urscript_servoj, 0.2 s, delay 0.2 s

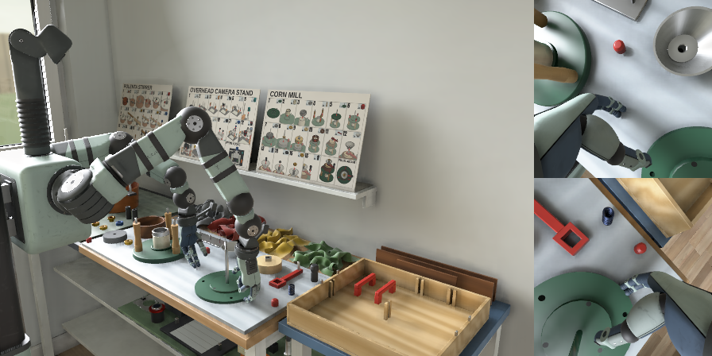R joints 128 18 -29 107 -21 -22 73, 417 -363 51, 9 69 -72, -9 -71 -70, 70, tips 12 -2 104, 20 81 105, 6 81 105, -8 34 55. L joints 101 -12 62 74 55 -19 84, 447 -142 51, -8 -70 -71, -9 -70 70, 70, tips 12 2 104, 20 -80 106, 5 -81 105, -8 -34 55. Torso joints 787. Base. Camera -375 -1211 657, 70 66 -25, 68 -73 -1
servoj([2.2266, 0.3066, -0.5140, 1.8613, -0.3726, -0.3787, 1.2764]) # right
rq_move(33) # right
set_thumb([0.012, -0.002, 0.104]) # right
set_index([0.020, 0.081, 0.105]) # right
set_middle([0.006, 0.081, 0.105]) # right
set_ring([-0.008, 0.034, 0.055]) # right
servoj([1.7586, -0.2168, 1.0891, 1.2937, 0.9652, -0.3242, 1.4647]) # left
rq_move(34) # left
set_thumb([0.012, 0.002, 0.104]) # left
set_index([0.020, -0.080, 0.106]) # left
set_middle([0.005, -0.081, 0.105]) # left
set_ring([-0.008, -0.034, 0.055]) # left
set_torso([0.787])
set_base([0.000, 0.000, 0.0000])

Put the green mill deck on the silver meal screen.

servoj([2.2324, 0.2701, -0.4652, 1.8965, -0.3618, -0.3546, 1.3165]) # right
rq_move(79) # right
set_index([0.019, 0.075, 0.105]) # right
set_middle([0.005, 0.078, 0.105]) # right
servoj([1.7587, -0.2149, 1.0895, 1.2962, 0.9645, -0.3228, 1.4649]) # left
set_index([0.020, -0.080, 0.105]) # left
set_ring([-0.008, -0.034, 0.056]) # left
set_base([0.000, 0.000, 0.0002])
